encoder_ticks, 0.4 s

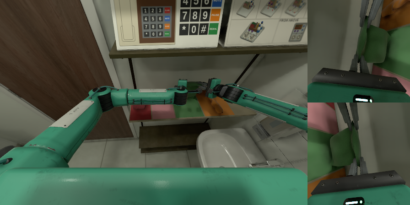R joints 64 71 -81 111 25 -17 -26, 666 -311 1180, 82 43 -37, 40 3 92, 9. L joints 71 1 -90 90 4 -70 2, 661 -199 1180, 87 -32 -37, -40 -2 -92, 8. Torso joints 842. Base. Head 0 50. Camera 133 -3 1629, 64 0 -77, 0 -100 0
2774,2855,1125,3316,2328,1858,1758,9,2855,2064,1021,3072,2089,1256,2066,8,842,0,0,2048,2048,2616

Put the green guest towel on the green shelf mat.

2561,2872,1302,3355,2099,1871,1900,5,2825,2059,983,3101,1991,1213,2106,0,842,0,0,2048,2048,2616
